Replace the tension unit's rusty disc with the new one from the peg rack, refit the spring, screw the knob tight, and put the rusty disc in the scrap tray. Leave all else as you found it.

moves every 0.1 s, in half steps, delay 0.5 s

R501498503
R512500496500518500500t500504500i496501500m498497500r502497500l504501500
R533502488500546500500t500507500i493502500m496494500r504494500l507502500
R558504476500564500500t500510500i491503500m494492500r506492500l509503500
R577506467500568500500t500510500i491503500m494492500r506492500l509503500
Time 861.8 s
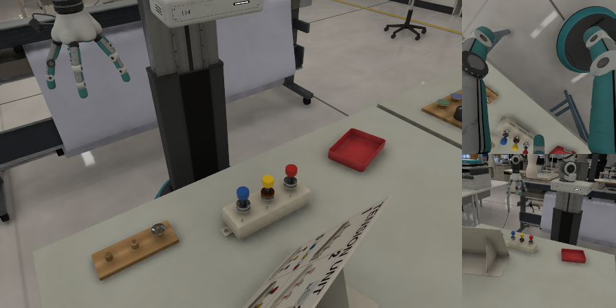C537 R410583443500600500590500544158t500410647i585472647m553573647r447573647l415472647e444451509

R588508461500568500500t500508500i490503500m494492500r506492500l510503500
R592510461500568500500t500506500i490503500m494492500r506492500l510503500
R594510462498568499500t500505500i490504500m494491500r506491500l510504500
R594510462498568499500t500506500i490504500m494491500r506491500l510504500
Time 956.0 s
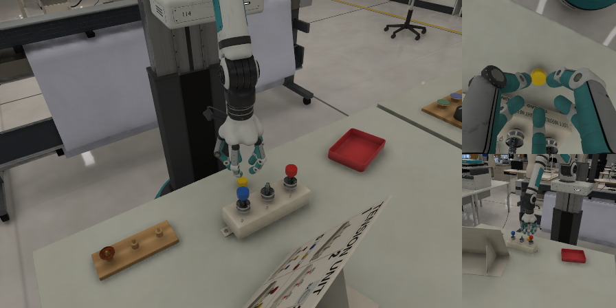C537 R500638418500600500600500503042t500471646i527491647m517523647r483524646l472491647e484487469

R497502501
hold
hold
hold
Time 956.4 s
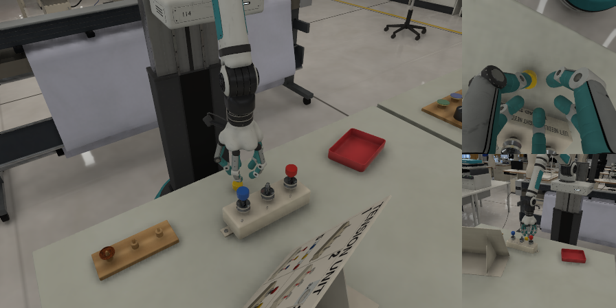C537 R499641419500600500600500504042t500471646i527491647m517523647r483524646l472491647e484490468

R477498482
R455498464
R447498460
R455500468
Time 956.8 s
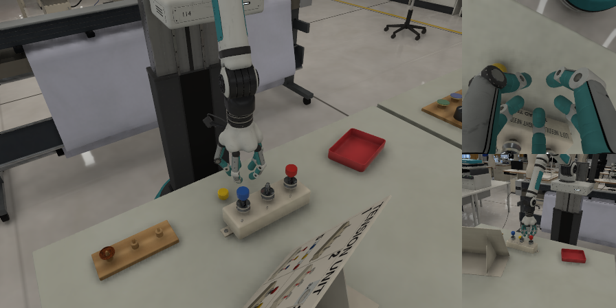C537 R499642419500600500600500504042t500471646i527491647m517523647r483524646l472491647e484490467

R468500478
R480498485
R492498494
R496498498
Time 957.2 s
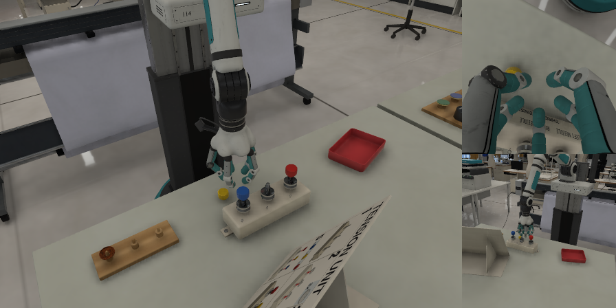C537 R493642413500600500600500504042t500471646i527491647m517523647r483524646l472491647e481492466

hold
hold
R499510497
R498522495
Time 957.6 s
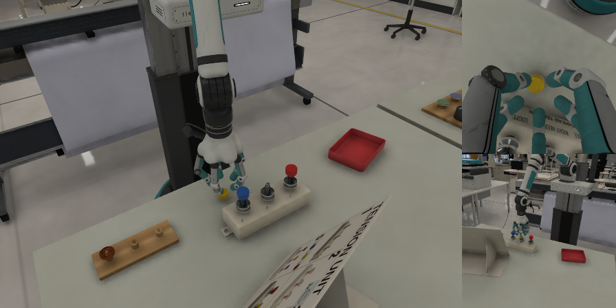C537 R487642409501600500600500504042t500471646i527491647m517523647r483524646l472491647e477494464

R499530497
R497532501
R498524504
R499514502
R499506502
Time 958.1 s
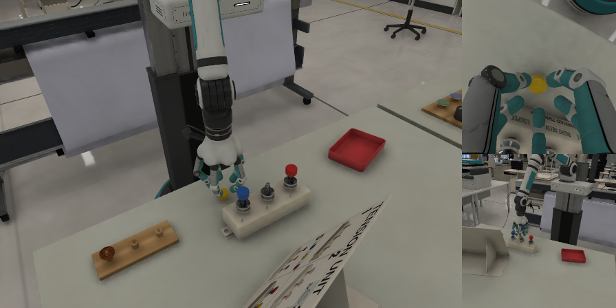C537 R487644408500600500600500504042t500471646i527491647m517523647r483524646l472491647e476495463

hold
hold
Rt500501500i498501500m499499500r501499500l502500500
Rt500505500i495502500m497496500r503496500l505502500
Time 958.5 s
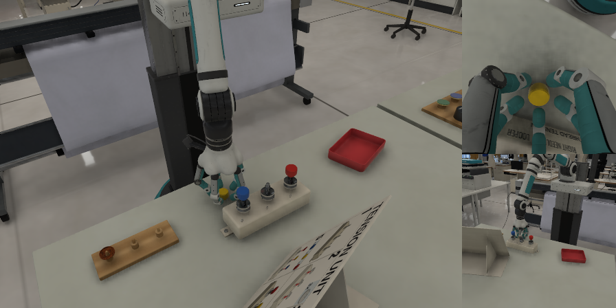C537 R487650408500600500600500504042t500471646i527491647m517523647r483524646l472491647e477500461

Rt500508500i492503500m495493500r505494500l508503500
Rt500510500i495502500m493491500r506492500l507502500
Rt500505500i494502500m497496500r503496500l506502500
Rt500504500i495501500m497496500r503496500l505501500
Rt500503498i495501498m497496497r502497498l504501498
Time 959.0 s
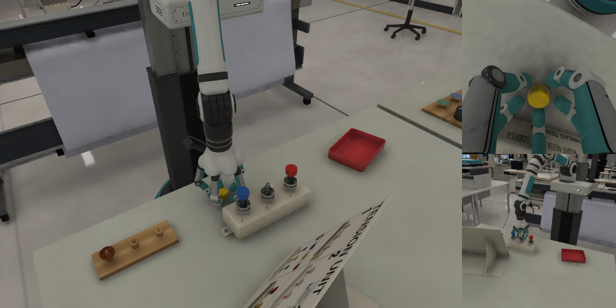C537 R487650408500600500600500504041t500472646i527491647m517523647r483523646l473491647e477501461

Rt500507496i491503494m493491494r506492495l510503494
Rt500511494i486505491m490486490r509488491l515505491
hold
Rr508489493
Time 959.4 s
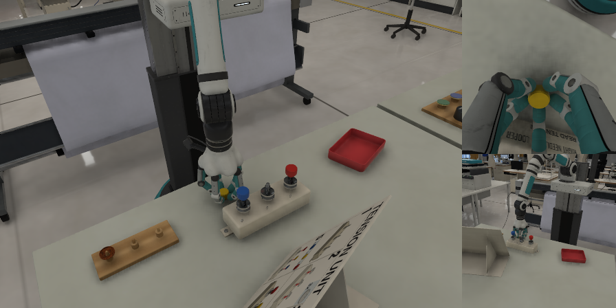C537 R487650408500600500600500504025t500480647i520494647m512517647r488517647l480494647e477501461

Rm491488492l514504492
hold
hold
R497476501
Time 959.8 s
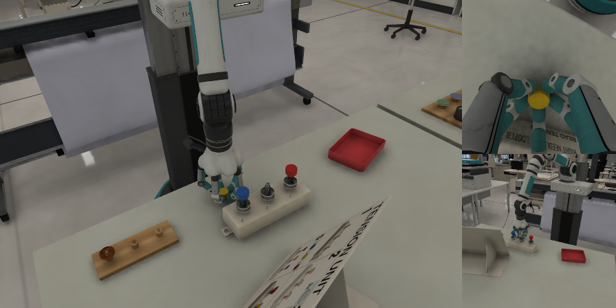C537 R487650408500600500600500504022t500481646i518494646m511515646r489515646l481494646e477501461

R497452501500498500500
R499442502500488500500
R499444502500472500500
R503440499500446500500
R510436496500424500500
R536432487502414501500
